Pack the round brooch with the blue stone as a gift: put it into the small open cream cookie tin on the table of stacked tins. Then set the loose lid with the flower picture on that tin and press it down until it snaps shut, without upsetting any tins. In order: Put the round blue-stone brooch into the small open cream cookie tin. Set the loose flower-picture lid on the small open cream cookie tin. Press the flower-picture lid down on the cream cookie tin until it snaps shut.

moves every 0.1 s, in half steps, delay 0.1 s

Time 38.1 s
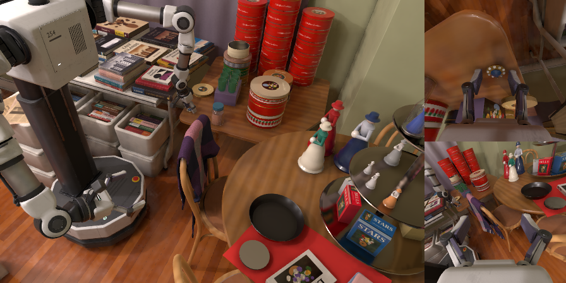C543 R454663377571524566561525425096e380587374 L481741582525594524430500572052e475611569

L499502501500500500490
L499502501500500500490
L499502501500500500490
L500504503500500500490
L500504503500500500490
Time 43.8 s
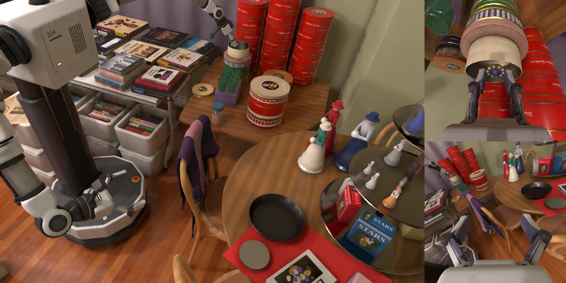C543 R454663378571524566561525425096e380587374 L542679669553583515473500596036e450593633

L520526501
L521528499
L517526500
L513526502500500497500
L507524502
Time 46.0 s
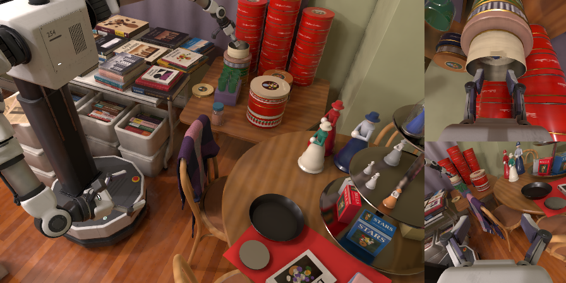C543 R454663378571524566562525425096e380587374 L544676668557581512474504597045e449592635

L503474483490496466497
L506482483497492465500
L501486480502490465500
L495488474505486470500
L485492476506482480500
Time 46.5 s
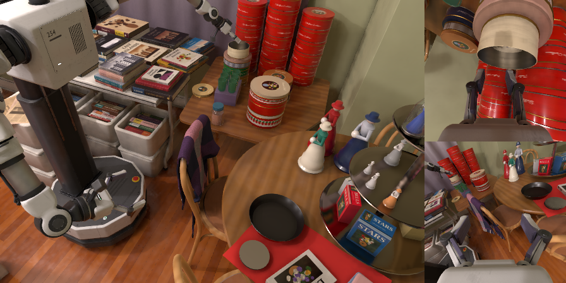C543 R454663378571524566561525425096e380587374 L545672665575565512472515595042e442591641

L477496475505478490496
L467498468501472499500
L456506462498468507500
L442526464495470518500
L433542470491474525500
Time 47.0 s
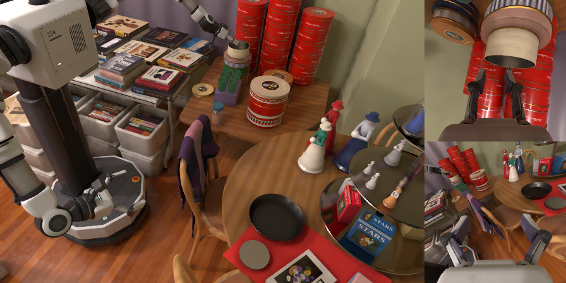C543 R454663378571524566561525425096e380587374 L538674656573560533450514585038e438590644

L431550482488476528500
L432552495486476529496
L441544501488476528500
L450534500487476526493
L463526490484474524500
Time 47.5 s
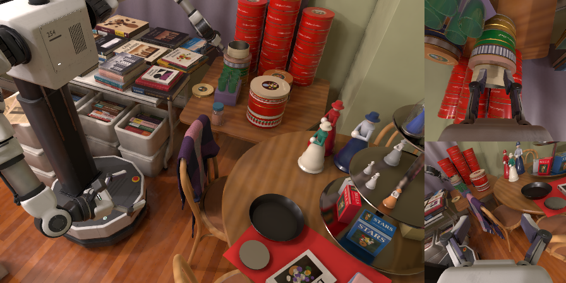C543 R454663378571524566561525425096e380587374 L523685653550577539432508573034e438589644

L468524484481472521497
L471526475483470516500
L468532472483468514497
L466536469486466511500
L461540468490464510496
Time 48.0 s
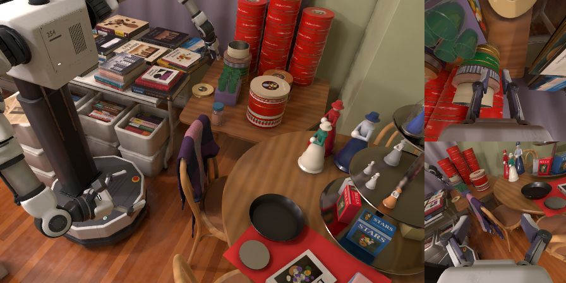C543 R454663378571524566561525425096e380587374 L514694648527590535415505552024e447586636

L457548466493462510500
L457560466494466508500
L464580474494472505500
L472594482496480504500
L486594491497490503500
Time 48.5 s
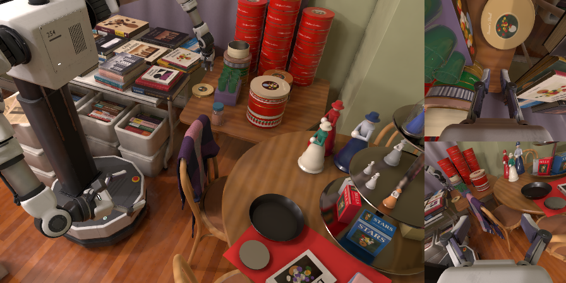C543 R454663377571524566561525425096e380587374 L505709640509593535403501523020e459591622

L493582496
L496558498
L497534500
hold
L497500500
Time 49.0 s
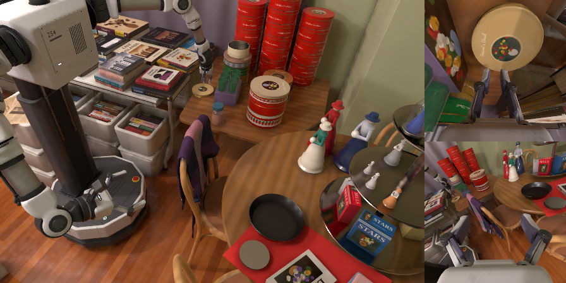C543 R454663378571524566561525425096e380587374 L503729638506594534402500518020e467606610

hold
hold
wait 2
L496496498
R497498500
hold
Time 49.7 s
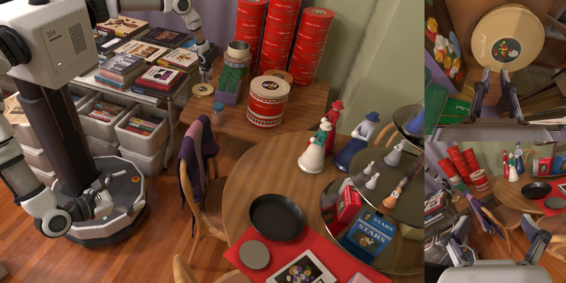C543 R454663378571524566561525425096e380587374 L503729638507594534402500519020e467607610

hold
L499506499
L500518497
L499526496
L497526497
L497522500
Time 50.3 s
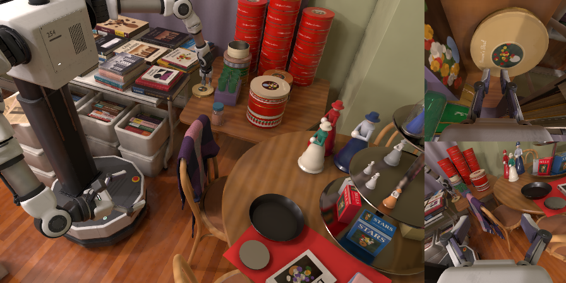C543 R454663377571524566561525425096e380587374 L504734638506594534402500519020e468612607

L496516498
L496506496
L496506493
L495506486
L492506474
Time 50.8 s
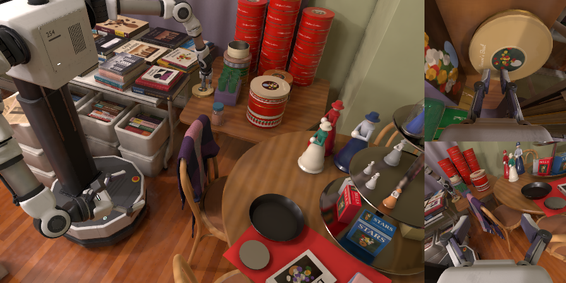C543 R454663377571524566562525425096e380587374 L503735637507594534402500519020e468614605

L490506463
L487506452
L483506436
L481508422
L480508412
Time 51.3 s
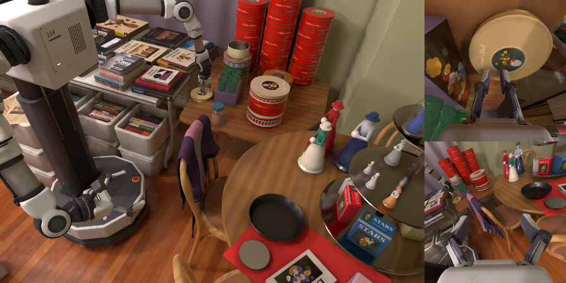C543 R454663377571524566561525425096e380587374 L502735624507594534402500519020e470611600

L480508409
L480508409
L481508410
L481508410
L480508409
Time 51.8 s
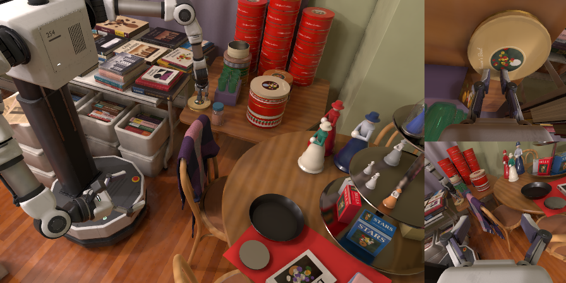C543 R454663377571524566562525425096e380587374 L498735600507594535402500519020e474608583

L479508407
L480508409
L483508412
L483508417
L482508429
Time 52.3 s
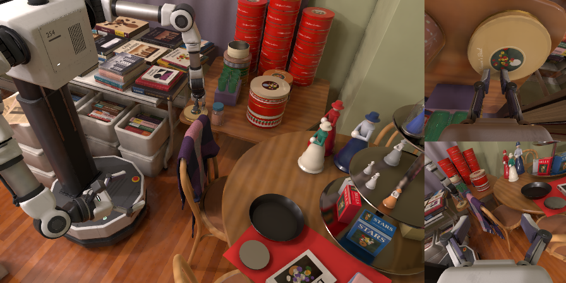C543 R454663377571524566561525425096e380587374 L495735577507594535402500519020e475607563

L486508442
L488508459
L492508474
L495508489
L496508496
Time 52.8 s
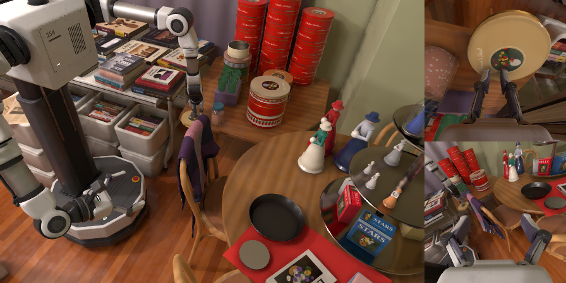C543 R454663377571524566561525425096e380587374 L493735565507594535402500519020e473607550

hold
hold
L496492498501504501500
L493476498503508503504
L490472495507518504500
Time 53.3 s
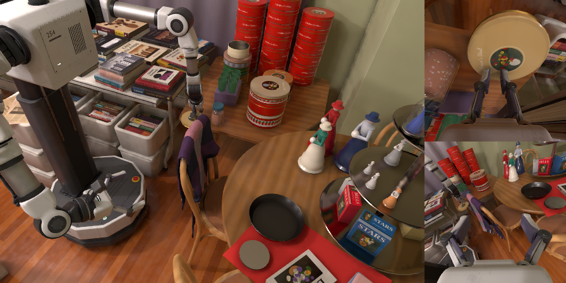C543 R454663377571524566561525425096e380587374 L492734564507593535402499521021e473607550

L486482494511526506500
L485492492514532506500
L487498493514534506500
L489500491517534506500
L490500490517534506505
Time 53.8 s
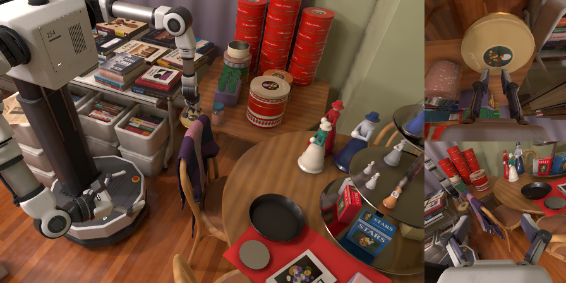C543 R454663377571524566562525425096e380587374 L490731562512590543411491544024e472604544

L488498490517534506500
L486496491517534506503
L486496491515536508500
L486496491515536508500
L488496490515534508500
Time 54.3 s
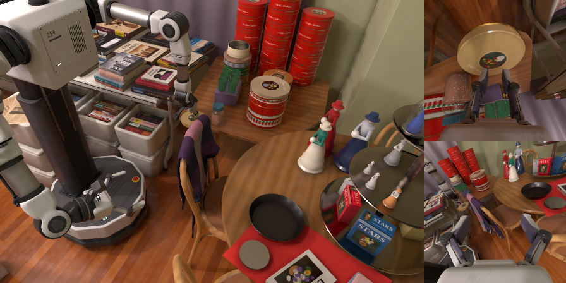C543 R454663377571524566561525425096e380587374 L487730558521584550430477568028e468606535

L488496490515534508504
L489496491518534508500
L488496490518534508505
L488498490518532508500
L488498490520532509500
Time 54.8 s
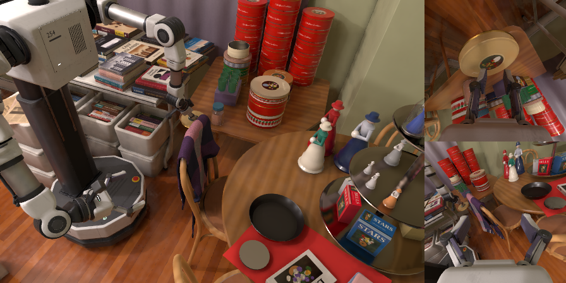C543 R454663377571524566561525425096e380587374 L484730555533577555459459581033e464609526

L486500488520530509500
L486504488522530509503
L485508487525528509500
L483510488527526508500
L482510487527524508500
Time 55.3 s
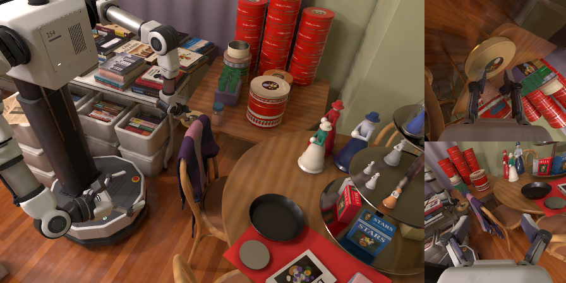C543 R454663377571524566561525425096e380587374 L480731551542568561484440578036e459615518

L482512487528524509504
L485514487531524509500
L485516487531524509500
L488518490529522511500
L490518493529522511504
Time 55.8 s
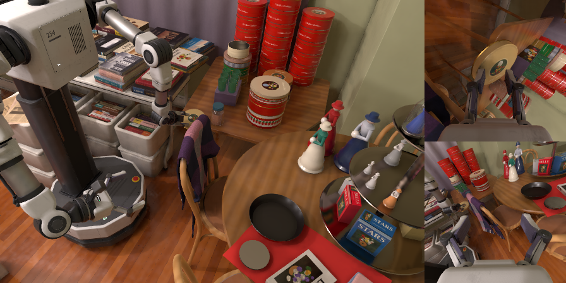C543 R454663377571524566561525425096e380587374 L476735547550555567506420560040e452627513

L493518498531520509500
L492516500531520509500
L487512495529518508500
L482506487527516505500
L481502480520514503500
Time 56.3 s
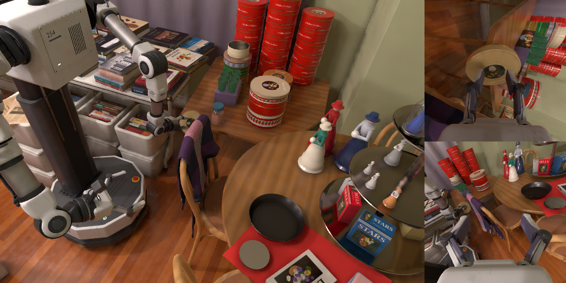C543 R454663377571524566561525425096e380587374 L474739546557541571521409536044e448637513

L484500480511510503505
L490498487
L496500496500502500500
L499500501500502500497
hold
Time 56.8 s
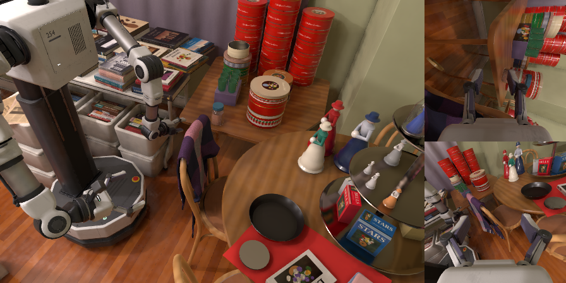C543 R454663377571524566561525425096e380587374 L472739541561537570525407528047e444640510

hold
hold
hold
hold
L501500504
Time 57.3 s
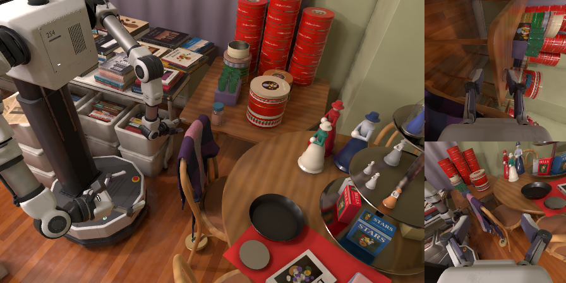C543 R454663377571524566561525425096e380587374 L472739542561537570525407528046e444640510

hold
hold
hold
hold
hold
L500500503 E492502
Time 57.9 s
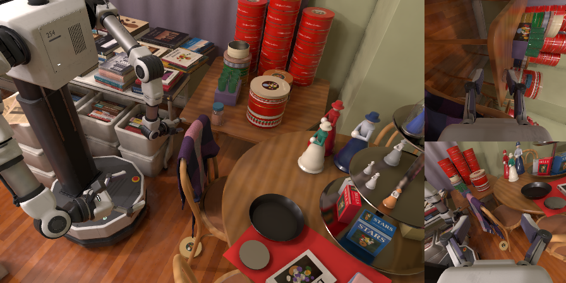C543 R454663377571524566561525425096e380587374 L472739542561537570525407528046e444641511

E471507
E441515
E408523
E379530
E360535
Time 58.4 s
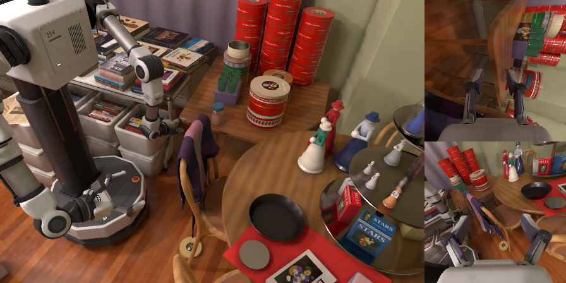C543 R454663377571524566561525425096e380587374 L472739542561537570525407528046e444641511

E350538
E350538
E361535
E383529
E413521
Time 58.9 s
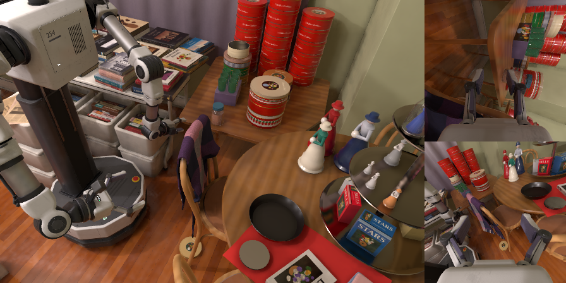C543 R454663377571524566561525425096e380587374 L472739542561537570525407528046e444641511

E448513
hold
hold
hold
hold
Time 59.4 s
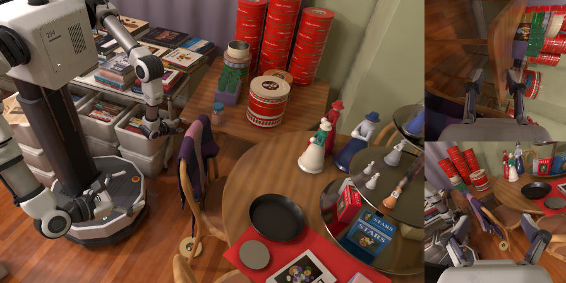C543 R454663377571524566561525425096e380587374 L472739542561537570525407528046e444641511

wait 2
R495512512497496504500 L504506498497504504500
R489528522494494510500 L508514494497510508500
R482546531489490519500 L510522488496516513500
R476558537488486524496 L511528486494522519500
R469568541485482528500 L507532483494526523500
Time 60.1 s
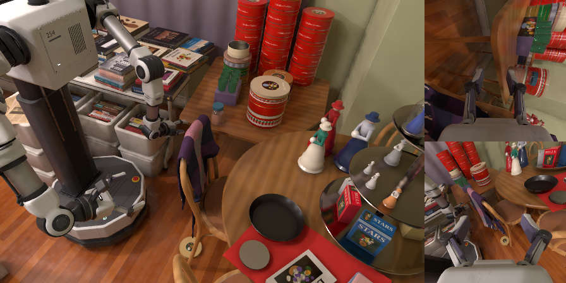C543 R452671381564534569563527427096e382588375 L474743540563543564533410527046e445641512

R464572543481480530495 L506534481495528525500
R459572539479480529500 L503534480496528527500
R457572535478480527500 L499534480496530527500
R455570530478482527500 L494530480495530525500
R453568526477480525496 L493528481497530524500
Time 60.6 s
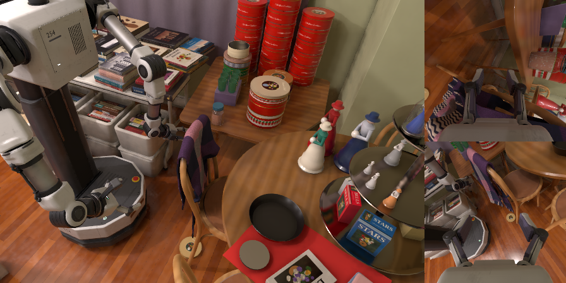C543 R443688390543557570567532433091e387590378 L475751535566558548557420520046e447641513

R453566522474480524500 L492528479498530526500
R453564517473480523500 L490526480499530525500
R453564513471480522500 L488524481498530523500
R455562509470480520495 L486522482498530523500
R457562504468480516500 L484522481500532522500
